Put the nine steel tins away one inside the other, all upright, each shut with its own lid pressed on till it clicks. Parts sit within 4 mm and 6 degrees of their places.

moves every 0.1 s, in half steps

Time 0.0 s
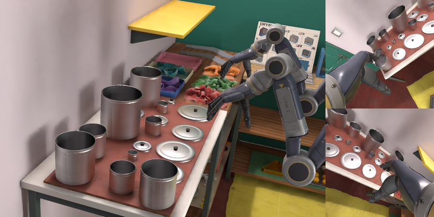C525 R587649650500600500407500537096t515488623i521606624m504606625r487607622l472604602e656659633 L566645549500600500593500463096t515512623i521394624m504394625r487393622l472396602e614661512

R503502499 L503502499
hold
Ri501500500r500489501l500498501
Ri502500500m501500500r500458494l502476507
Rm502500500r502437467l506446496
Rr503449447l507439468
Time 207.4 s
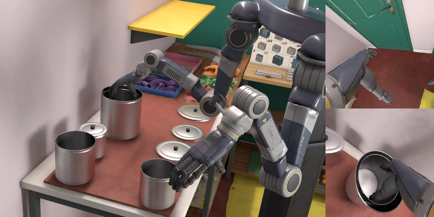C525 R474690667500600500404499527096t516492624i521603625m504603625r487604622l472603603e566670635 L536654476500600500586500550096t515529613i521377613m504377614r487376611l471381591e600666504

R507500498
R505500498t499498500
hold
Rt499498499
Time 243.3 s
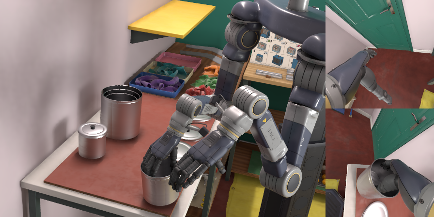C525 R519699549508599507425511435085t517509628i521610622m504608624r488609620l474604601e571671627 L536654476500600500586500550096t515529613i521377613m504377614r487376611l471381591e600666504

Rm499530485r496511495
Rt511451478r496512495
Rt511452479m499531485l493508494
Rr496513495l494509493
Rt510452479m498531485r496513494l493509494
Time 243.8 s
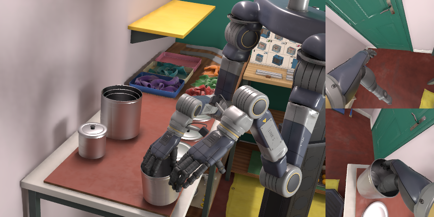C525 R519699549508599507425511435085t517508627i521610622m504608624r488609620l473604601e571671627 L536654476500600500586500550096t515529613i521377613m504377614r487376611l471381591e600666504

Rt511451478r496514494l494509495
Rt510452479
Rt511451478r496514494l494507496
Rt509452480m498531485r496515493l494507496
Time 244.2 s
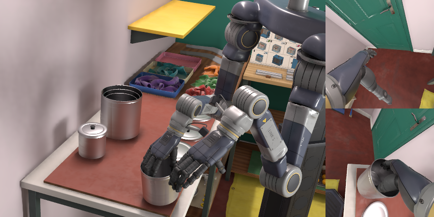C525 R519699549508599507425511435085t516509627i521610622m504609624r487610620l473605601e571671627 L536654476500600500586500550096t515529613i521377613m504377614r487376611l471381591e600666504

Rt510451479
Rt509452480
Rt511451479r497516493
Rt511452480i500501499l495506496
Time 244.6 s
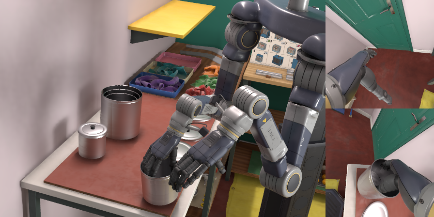C525 R519699549508599507425511435085t514509627i521610622m504609624r487610620l473605601e571671627 L536654476500600500586500550096t515529613i521377613m504377614r487376611l471381591e600666504

Rt512451479r497516492
Rt512452480r497517492l495506497
Rt512451478l496505497
Rt512452479l496505498
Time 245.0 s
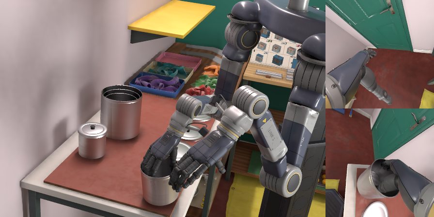C525 R519699549508599507425511435086t516509627i521611621m504609624r488610620l473604601e571671627 L536654476500600500586500550096t515529613i521377613m504377614r487376611l471381591e600666504

Rt512451478r497518491
Rt510452480
Rt511451479r497519491l495505496
Rt512452479l496507495
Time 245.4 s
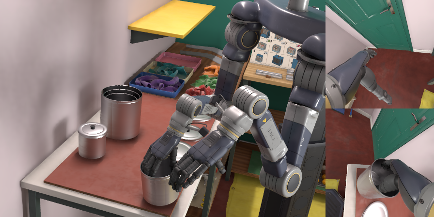C525 R519699549508599507425511435086t516509628i521611621m504609624r488610619l473605601e571671627 L536654476500600500586500550096t515529613i521377613m504377614r487376611l471381591e600666504

Rt512450478r496519491
Rt512452479
Rt512451479
Rt512452479m497530485r495519490
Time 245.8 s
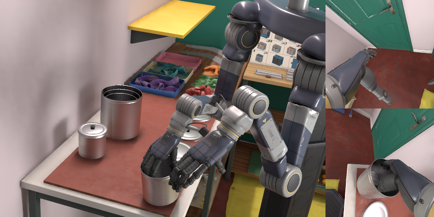C525 R519699549508599507425511435086t517509628i521611621m505610624r488610619l474605601e571671627 L536654476500600500586500550096t515529613i521377613m504377614r487376611l471381591e600666504

Rt511450478r495520490l495506497
Rt511452479
Rt511450478r495520490l495505497
Rt512452479
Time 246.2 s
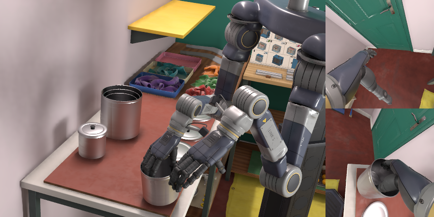C525 R519699549508599507425511435086t516509628i521611621m504610624r488611619l473605601e571671627 L536654476500600500586500550096t515529613i521377613m504377614r487376611l471381591e600666504

Rt512450478r495520490
Rt512452479
Rt512450478m497529485r495521489
Rt512452479l496504498
Rt512450478
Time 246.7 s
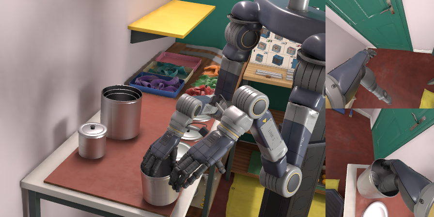C525 R519699549508599507425511435086t517509628i521611621m504610624r488611619l473605601e571671627 L536654476500600500586500550096t515529613i521377613m504377614r487376611l471381591e600666504

Rt512452479l496503499
Rt512450478r494522489
Rt512452479l497502499
Rt512450478
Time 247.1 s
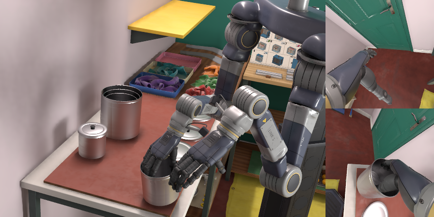C525 R519699549508599507425511435085t517510628i521611621m504610624r488611620l473605601e571671627 L536654476500600500586500550096t515529613i521377613m504377614r487376611l471381591e600666504

Rt512452479r495522488
R504502499497500503500t512450478m498529485r495523488
R504502501496500505500t512451479
R504504501495502507500t512450478r494523487
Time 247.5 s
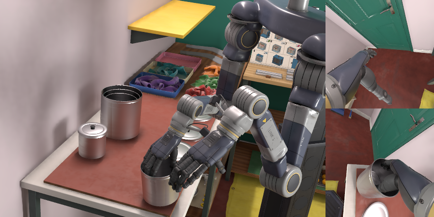C525 R519699549506600505424508435085t518510628i521611621m504610623r488611620l473604601e573672628 L536654476500600500586500550096t515529613i521377613m504377614r487376611l471381591e600666504

R504506501492502510500t512451479r494523487l498502499
R505510504492500510500t512450478
R505512504492500510500t512452479r494524486l498502499
R506512502492500510500t511451478r494525486
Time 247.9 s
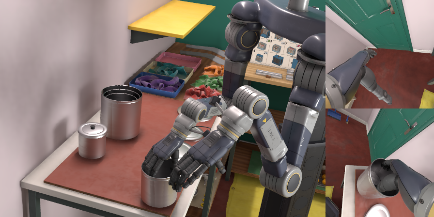C525 R520702550499600499424498435086t518509627i521611621m504609623r488610619l473604601e580672630 L536654476500600500586500550096t515529613i521377613m504377614r487376611l471381591e600666504

R504510501492500510500t509452480l498501500
R504508501495500507500t508451479
R502508501499500504500t509452480r493525486
R502508501t510450479
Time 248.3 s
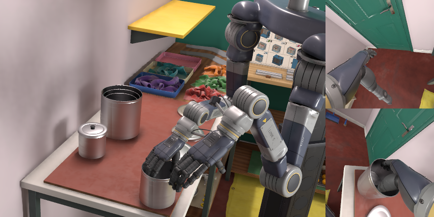C525 R519703550494600496424493435086t517509628i521611621m504610623r488611619l473604602e586672632 L536654476500600500586500550096t515529613i521377613m504377614r487376611l471381591e600666504

Rt506464489i500498501m498516495r496513495l498498501
R501504496500500500500t500476495i500497503m499502501r499501501l499499501
R500502494t499482497i500494504m500495502r499494502l500497502
R500504494t499489497i500490504m500491501r499490501l500496503
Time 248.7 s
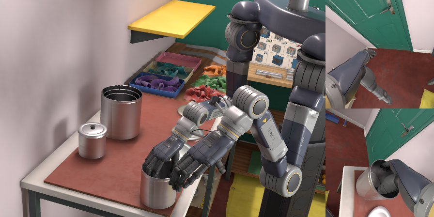C525 R519703549494600495424492436084t515505627i521606624m504602626r488605622l473600604e585672632 L536654476500600500586500550096t515529613i521377613m504377614r487376611l471381591e600666504

R499504496t500494497i500489501m500493499r499492500
R499502496t501500497i500489500m500490499r500488500
R498500495t501501498i500492499m500494500r500493500l500496502
R498502495t501502498i500490499m500489500r500488500l499492503
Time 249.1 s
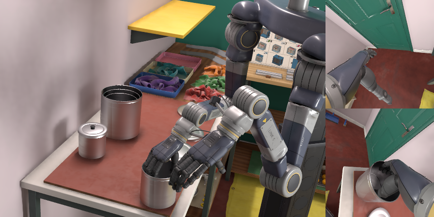C525 R518704549494600496424493435068t515507625i521591625m504590625r488592622l473594607e584672631 L536654476500600500586500550096t515529613i521377613m504377614r487376611l471381591e600666504

Ri500495500m500495500r500495500l499491502
Rt500502500i500495500m500495500r500495500l499497501
R501500498i500498500m500499500r500497500l500497500
Rt500510500i500493500m500497500
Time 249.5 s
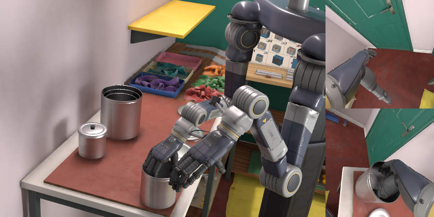C525 R518704548494600496424493435060t515509625i521585625m504584625r488585622l473587609e583672631 L536654476500600500586500550096t515529613i521377613m504377614r487376611l471381591e600666504

Rt500501500i500499500m500499500
Rt500507499i500496500m500497499
Rt500497500i500501500m499500500
Rt500495500i500504500m500503500r500502500l500503500
R503502499t500491500i500507500m500506500r500504500
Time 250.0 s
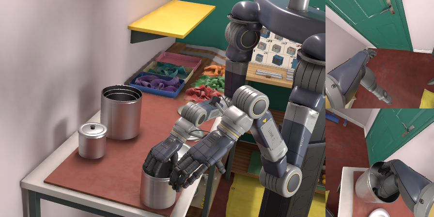C525 R518704548494600496424493435056t515512625i521583625m504583625r488585622l473587609e583672631 L536654476500600500586500550096t515529613i521377613m504377614r487376611l471381591e600666504

Rt500496500i500502500m500502500r500501500l500501500
R504504499t500491500i500508500m500510500r500508500l500505499
Rt500497500i500503500m500506500r500503500l500503499
R506504502t500488500i500510500m500513500r500511500l499509497
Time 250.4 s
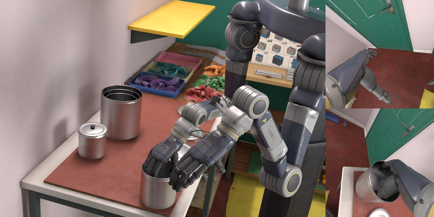C525 R518704549494600496424493436069t514505625i521591625m504589625r488591622l473592608e583672631 L536654476500600500586500550096t515529613i521377613m504377614r487376611l471381591e600666504

R508504503t501492500i500502500m500509500r500503500l500503499
R508502503t501482498i500510500m500517499r500509500l500509496
R508502503i500505500r500505500l500506497
R508500503t503474493i500511498m500523496r500509499l499510495
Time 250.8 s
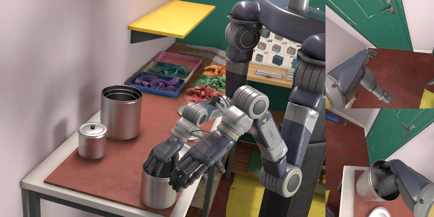C525 R519704549495600496424493435081t513502626i521601626m504597627r488598622l474597606e585672632 L536654476500600500586500550096t515529613i521377613m504377614r487376611l471381591e600666504

R508500503t504470490i500508497m499523494r500511497l499512493
R506500502t504466488m499525493r500513497
R504500501t506462486i500507497m499525492r499514496l498512492
Rt507458484i501509496m498526491r499515496l496513492
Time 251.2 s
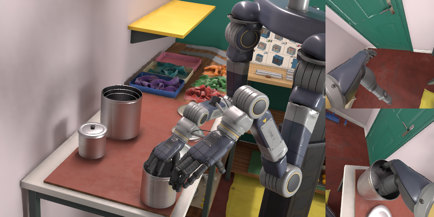C525 R520704550495600496424493435083t511504626i521604625m505601626r488603622l475600604e586672632 L536654476500600500586500550096t515529613i521377613m504377614r487376611l471381591e600666504

R503498499t509456482i501510495m498527490r499515495
R503494499t511455481i501511494m498528489r498515494l494513491
R503492499t513454481i501511494m497528488r498515494
R503492499t513453481i501511494m497527488r498514494l493512492
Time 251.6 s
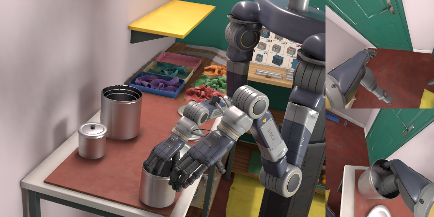C525 R520703550495600496424493435083t511508627i520608623m505605625r488608621l475604602e586672632 L536654476500600500586500550096t515529613i521377613m504377614r487376611l471381591e600666504

R503490499t514452480i502511493m497527488r498513494l493512491
R503490499t515451480i502512492r498513494l492512491
R503490499t515450480m497527488l492512491
R503492499t515450481i502508495m497526489l491512490
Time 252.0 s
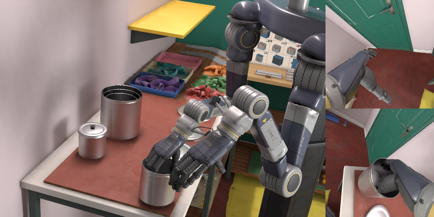C525 R520701550494600496424493435083t514511628i521611619m504608624r488611620l475605602e585672632 L536654476500600500586500550096t515529613i521377613m504377614r487376611l471381591e600666504

R503494499t515450481i502505498l491511491
R503494499t515450481i502504499l490511491
Rt514451481i502503499r497511495l490510492
R503498497t513449479i502502500m497526488l490510492
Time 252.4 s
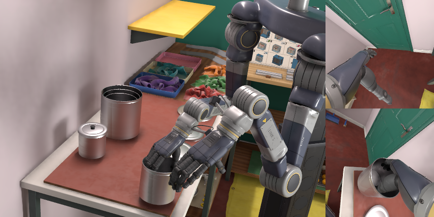C525 R519700550494600496424493435083t516511628i521612619m504608624r488610620l475604602e585672632 L536654476500600500586500550096t515529613i521377613m504377614r487376611l471381591e600666504

Ri502501501m497526489l489509492
Rt513448479i502500501r497511495l489509492
Rt515449480i501501501l490509492
Rm499525489l490509492
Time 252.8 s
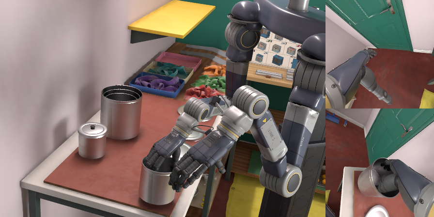C525 R520700550495600496424493435083t517512628i522611621m502609624r487610620l474604602e584672632 L536654476500600500586500550096t515529613i521377613m504377614r487376611l471381591e600666504

Rt515448479m500525489r499511495l490509492
Rt513449480i500500501l489510492
Rt512449480m500525489r498511495l489510492
Rt511449480m500525489l489509492
Ri499499501l489509492
Rt510449480i499498501m501525489r498510495l489509492
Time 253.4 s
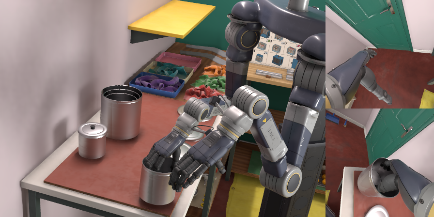C525 R520700550495600496424493435083t518512628i522611622m503609624r487610620l474604602e584672632 L536654476500600500586500550096t515529613i521377613m504377614r487376611l471381591e600666504

Rt509450481l489509492
Rt508450481l489509492
Rl488509492
Rt508449480m502525489l488509492
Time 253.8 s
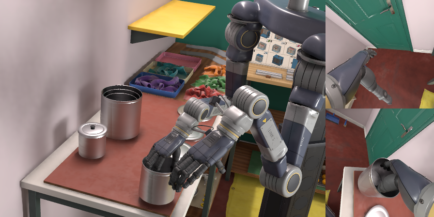C525 R520700550495600496424493435082t516512628i521609623m503609624r487610620l474605602e584672632 L536654476500600500586500550096t515529613i521377613m504377614r487376611l471381591e600666504

Rl488509492
Rt508450481r499510496l488509492
Rl489509492
Rm502525489l489509492
Rl489509492
